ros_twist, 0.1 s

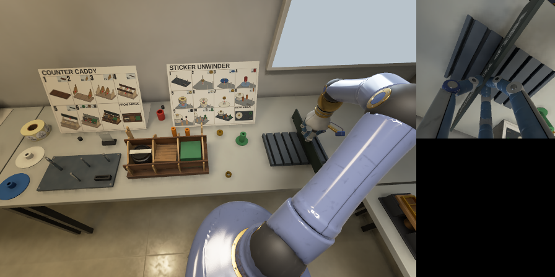R 488 -309 95, 1 -6 -100, -1 100 -6, 1, tips 0 -13 146, 6 4 146, -5 4 146. Base. Camera 14 147 743, 60 -3 -80, -5 -100 0

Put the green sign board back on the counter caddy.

twist: {linear: {x: 0.002, y: 0.020, z: 0.043}, angular: {x: 0.00, y: 0.00, z: -0.04}}
gripper: {position: 0.005}
thumb: {thumb_x: 0.000, thumb_y: 0.000, thumb_z: 0.000}
index: {index_x: 0.000, index_y: 0.000, index_z: 0.000}
middle: {middle_x: 0.000, middle_y: 0.000, middle_z: 0.000}
cmd_vel: {linear: {x: 0.000, y: 0.000}, angular: {z: 0.00}}
